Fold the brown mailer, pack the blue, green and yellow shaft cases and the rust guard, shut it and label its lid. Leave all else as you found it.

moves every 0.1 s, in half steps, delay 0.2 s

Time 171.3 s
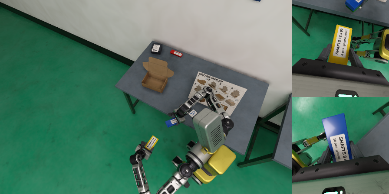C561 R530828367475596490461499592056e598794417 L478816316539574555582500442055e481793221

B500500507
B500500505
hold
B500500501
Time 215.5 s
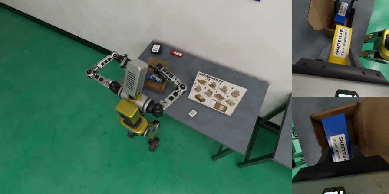C561 R489840492476596512544500590056e549801432 L433817509562574476464500407055e341793482

R501558498500500500500
R501558498
R500556500
R500542500
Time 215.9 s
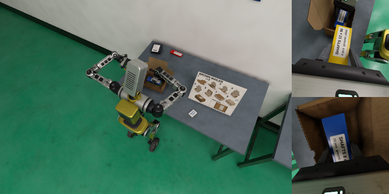C561 R489854491477597511544500590056e549807430 L433817509562574476464500407055e341793482

R498532499500500500516
R500516500
hold
R501500498
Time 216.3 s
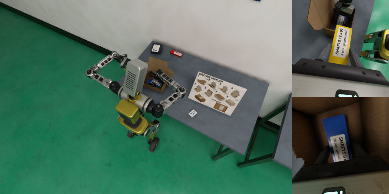C561 R489863492476596512544500590067e548812430 L433817509562574476464500407055e341793482

hold
hold
hold
R500472500
R499444502
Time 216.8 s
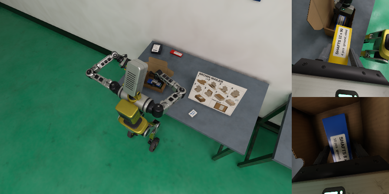C561 R489863491477597511544500590072e548812430 L433817509562574476464500407055e341793482

R499430502
R500430500
R500430500
R499434497500500500510
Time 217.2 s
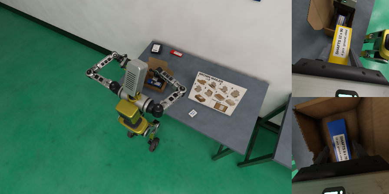C561 R489852492477597512544500590072e548808431 L433817509562574476464500407055e341793482

R508444490
R522456478500498500500
R544468456499490497500
R564476435497480495500 L503498499
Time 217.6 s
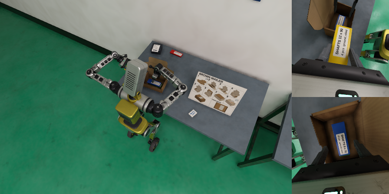C561 R490839490477597512544500590082e549801431 L433817509562574476464500407055e341793482

R577486421497474495500 L520504492
R584494414497470495500 L543512485500502500500
R588502414496468492500 L568520479500504500500
R588504414496466492500 L587526472500504500500
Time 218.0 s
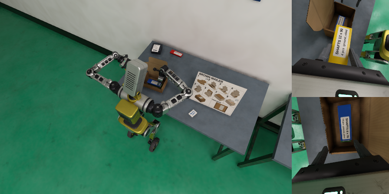C561 R504834476479597507530499595082e558799420 L436817508562574476464500407055e341793483

R588502414497462491500 L597528469500504500500
R588500414499460491500 L602528467501504498500
R588500414499460491500 L604528467501506498500
R587500411499460489500 L603530469e583496560
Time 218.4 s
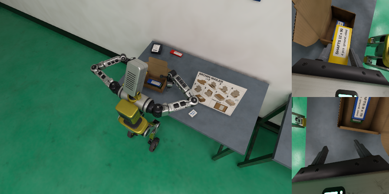C561 R523834457484599501504499600082e567799400 L455823502561575474461500408055e351792494

R587496411501460490500 L601530471498504499500e593494555
R586496413501460492500 L597528469
R586498415501462492500 L585530472501502498500
R586498415501464492500 L568532479
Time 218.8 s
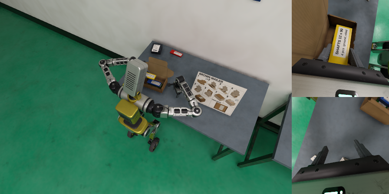C561 R541834438490600498474499597082e570798376 L477830495560574471457499410055e369791507

R586496415503466492500 L542532487
R585498417503468492500 L521530494500500500500
R582506420503472492500 L507518498
R578514425502476494500 L502504501
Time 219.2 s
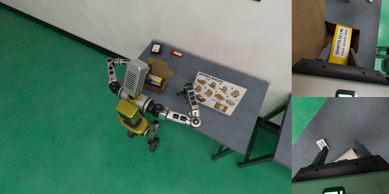C561 R560833420496600498450499587082e565795353 L489838491560574471457500410055e384793513

R563526437501484496500
R548536453501492498500
R528538474
R512534489
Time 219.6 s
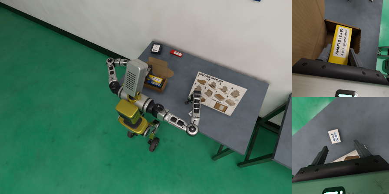C561 R575837405500600500438500578082e557791337 L490839491560574471457500410055e385794513

R505520497
hold
R500500500
hold
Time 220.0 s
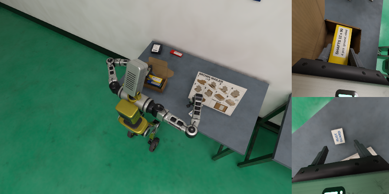C561 R578843402500600500437500578082e555790334 L490839491560574471457500410055e385794513

hold
R502534494
R504570489e496502492 L500502500
R504584489500502500500e499504497 L497524501
R502576494e503504503 L497546503
R499556497e505506504 L497558503
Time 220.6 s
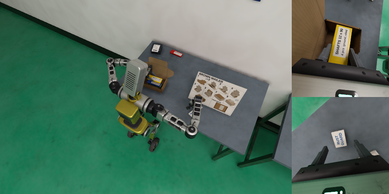C561 R578853401500600500437500578082e554790334 L490840491560574471457500410055e385794513

R500532500 L499556502501502498500
R502518501 L498546499
R501516498 L498530499500500500500
L498512499
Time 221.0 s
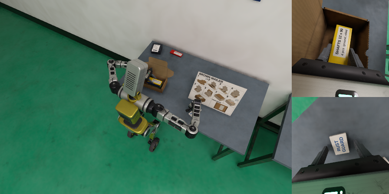C561 R579864401500600500438500578082e555791335 L489852491560574470456500410055e385799513

hold
R500500500 L500498500
R500500500500500500460 L500500500500500500517
R500500500500500500460
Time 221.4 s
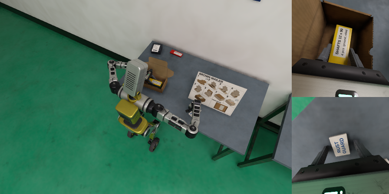C561 R579865400500600500438500578082e555791335 L489855491560574471456500410055e385801513

R498500499500500500471
hold
hold
hold
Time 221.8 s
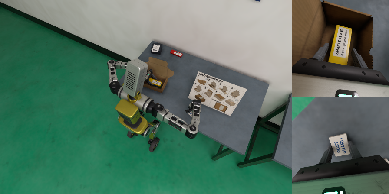C561 R579865400500600500438500578049e555791335 L489855491560574471456500410072e385801513

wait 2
R487492515500498500500 L501472498
R470484532501496498500 L503442499
R452476554501492498500 L502428501e499462502
R440472566500490500500 L497434501
R431468574502486501500 L489444502499500502500
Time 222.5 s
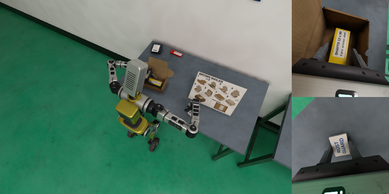C561 R576864404500600500437500578049e556792336 L490849491560574471456500410072e385799513

R426466574502484501500 L475458504501500503500
R426464574500484500500 L446472511503498505500
R426462574500484500500 L417484521503496509468
R427460573500484500500 L399490529502496513500
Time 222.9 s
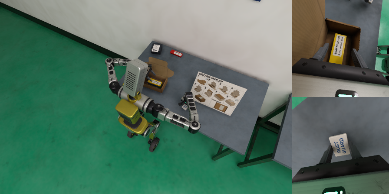C561 R561857419501600501430500571049e562796346 L487837492559575471456500410072e382793512

R428458571501484498500e524508597 L397492537503498516500
R428458571500484500500e517502605 L399482548502500518500
R427460573500486500500e512498609 L406472561502502520500
R427464573500488500500 L418466576503502522500e478488484
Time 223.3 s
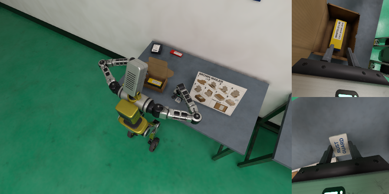C561 R546848434502600501422501562049e569799366 L467834498553581475459498409040e366791505

R427468573500488500500 L431464585502504524500
R425470574499490502500 L450464591501506522500
R424474576499490502500 L469474593502506520500
R424478576501490503500e466472602 L493482584501504515500
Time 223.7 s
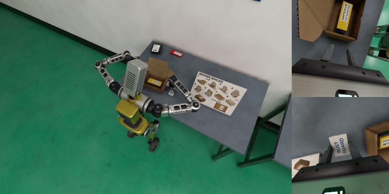C561 R530840450502600501416501554049e569798391 L449827513540588476458494409040e360789501

R424482576502492501500e457466595 L516488566501502509500e536492518
R423488578502494501500 L527496545e545488522
R423496578499494502500 L528500529
R426504574499494502500 L518500515
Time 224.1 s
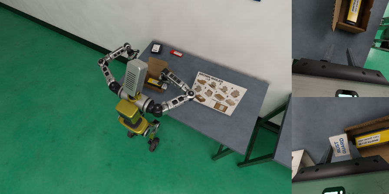C561 R515836464501600500413501549049e562793415 L446823529531592475456490411040e369786507

R429508573
R437514563502498501500
R449518552502498501500
R466524537
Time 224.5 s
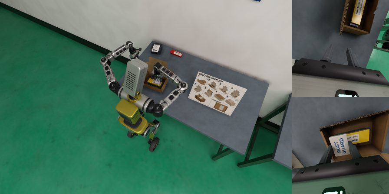C561 R497835483500600499411501545049e548792433 L450822534530592475456490411040e374785509

R480526521
R491518508
R499506502
R502500501
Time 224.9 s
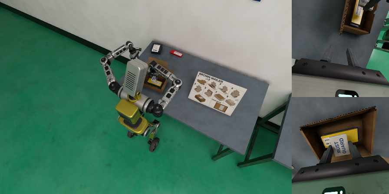C561 R489840491500600500410500544049e539794440 L450822534530592475456490411040e374785509

hold
hold
R504518495
R507534492
R504542495
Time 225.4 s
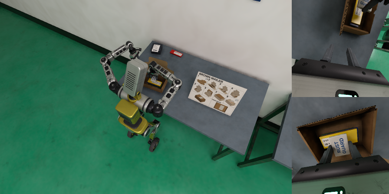C561 R489841491500600500410500544049e539794440 L450822534530592475456490411040e374785509

R501542498
R500538500
R500528500500500500517
R500514500
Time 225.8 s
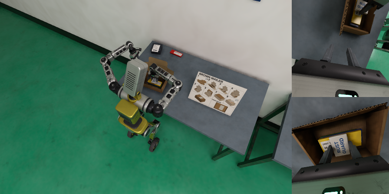C561 R490849490500600500410500544049e540798439 L450822534530592475456490411040e374785509

hold
hold
hold
hold
R498480499 L501500498
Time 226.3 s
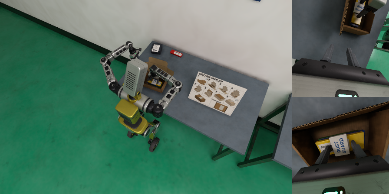C561 R489853490500600500410500544066e540800439 L450822534530592475456490411040e374785509

R498458499 L501502496
R500448500 L502500494
R499448502 L503500497
R501450503 L503500497
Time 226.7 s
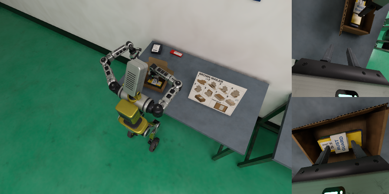C561 R489847490500600500410500544066e540798439 L450822533530592475456490411040e374785509

R503444503 L503500497
R512426508503500499500 L506500500
R520408515505500497460e497438497 L510500501
R528396522506500496460e494420492 L511500504
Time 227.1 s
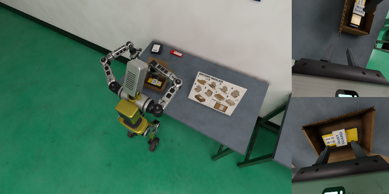C561 R490835491500600500410500544066e540792440 L451822533530592475456490411040e374785509

R532388525508500496460e489412488 L511500504
R532386525509500497467e485408482 L513500504
R531388527510500495500e479418482 L511500504
R529392527508500494500e469424485 L508500503
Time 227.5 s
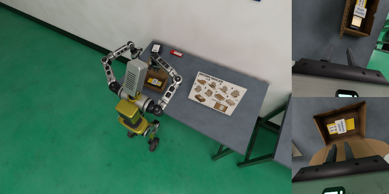C561 R496812496503600505410500544010e538776438 L454822533530592475456490411040e376785510

R528402529508500496500e463434492
R530428537505500497500
R531456546
R527486545503500499500
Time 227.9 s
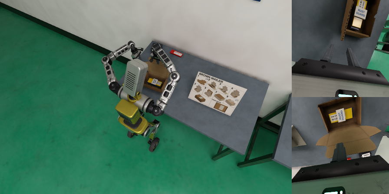C561 R502790502506599512410500544000e532760435 L455822534530592475456490411040e378784510

R520502534
R511506518
hold
hold
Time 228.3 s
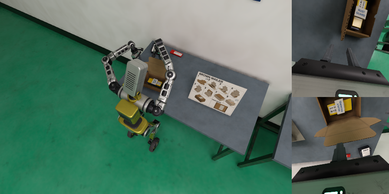C561 R507787510506599512410500544000e525759439 L455822534530592475456490411040e378784510

hold
hold
R504518508
R506534513
R505534510
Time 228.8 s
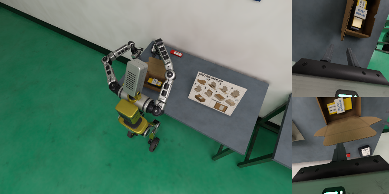C561 R507787510506599513410500544000e524759439 L455822534530592475456490411040e378784510

R500524500
R488512479
R479512461
R475516449
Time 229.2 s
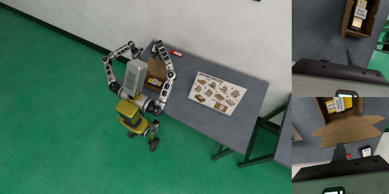C561 R508792511506599514410500544000e526761440 L455822534530592475456490411040e378784510

R472518444
R477522454
R486526468
R489532477
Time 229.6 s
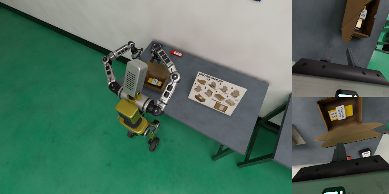C561 R503792500506599514410500544000e533760434 L455822534530592475456490411040e378784510

R490540480
R488554479
R487560477
R488566479
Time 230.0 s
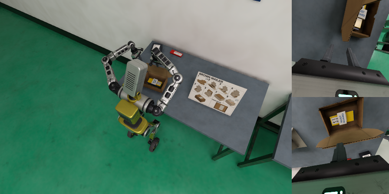C561 R500797495506599514410500544000e538761432 L455822534530592475456490411040e378785510

R492570487
R499568502503500497500
R505560516510500495500
R511554525515500494500
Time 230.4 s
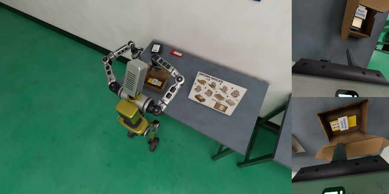C561 R498811491507599513410500544000e542766431 L455822534530592475456490411040e378784510

R514548528515500494500e506514500
R511534523
R507514511503500497500
R497486491
